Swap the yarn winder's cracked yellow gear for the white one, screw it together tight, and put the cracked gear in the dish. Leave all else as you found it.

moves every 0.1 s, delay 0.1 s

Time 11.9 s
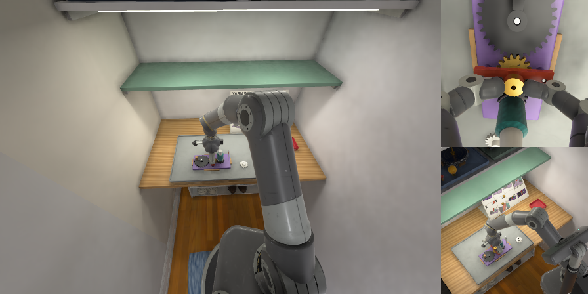C549 R487681386500600500484500599020t500477657i530610669m500520659r470608669e525550318

R501501501500465500500t500501499i500501499m500498499r500501500
R501501501500484500500t500499500i500504498m500501500r500505497
R501501500499500500500t500498500m500502500
R501500500499513500500t500497500m500503500
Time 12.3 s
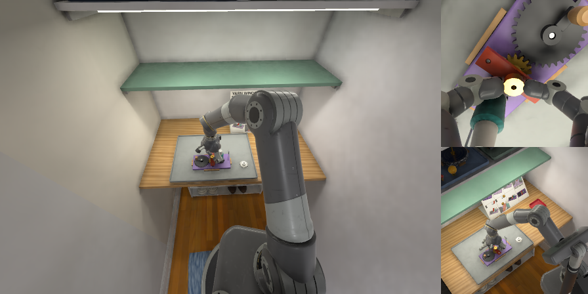C549 R487681386500600500435500576023t500475657i530610669m500521659r470607670e529551320

R500500500500532500500t500496500m500504500r500501499
R500500500500547500500t500496500e490497496
R499500500500553500500i500506495m500503500r500507495
R500500501500554500500t500505501i500514488m500496501r500516488
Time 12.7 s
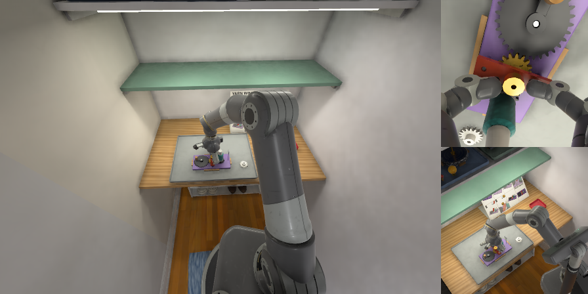C549 R487681386500600500474500597029t500472657i530611668m500525659r470609669e527551319

R500500500501554500500t500505499i500512490m500496499r500513490
R500499499501551500500t500505501i500509492m500498501r500510492
R500499500500535500500t500502499i500503498m500497499r500503498
R500500501500516500500t500506497i500496504m500491496r500496504
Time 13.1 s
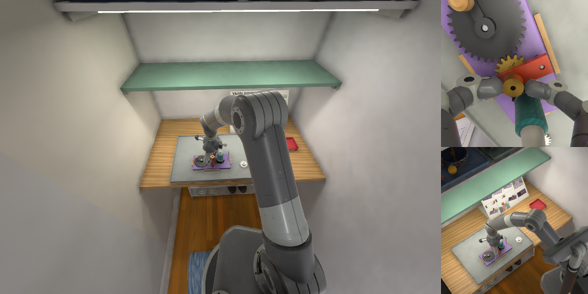C549 R487681386500600500553500585024t500475658i530623658m500522659r470623658e520550316

R501500501500500500500t500510495i500493506m500484492r500493506
R501499500500486500500i500493506m500485492r500493506
R501499500500468500500t500511496i500492506m500486494r500492506
R501499500500453500500t500509496i500492506m500489495r500492506
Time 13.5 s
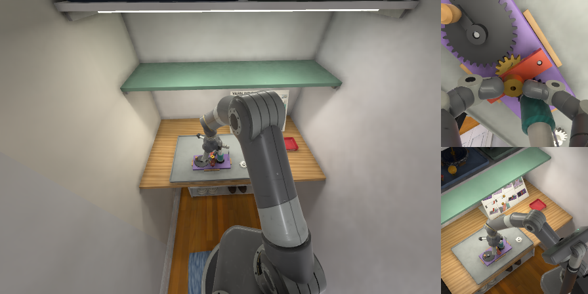C549 R487681386500600500551500586020t500476657i530618663m500519658r470618663e520550316

R501499500500447500500t500508497i500492506m500491497r500492506
R501500500500445500500t500506498i500492505m500493498r500492505
R501500500500445500500t500504498i500493504m500496498r500493505
R501500500499449500500t500503499i500498502m500497499r500497502
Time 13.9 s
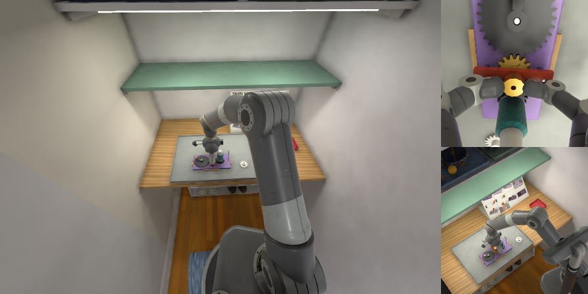C549 R487681386500600501473499596020t500476658i530608670m500520659r470608670e527551319

R501500501499465500500t500501499i500503498m500498499r500502499
R501500501500482500500t500499500i500505497m500499500r500504497
Rt500498500m500501500
R501500500500499500500t500497500i500502499m500503500
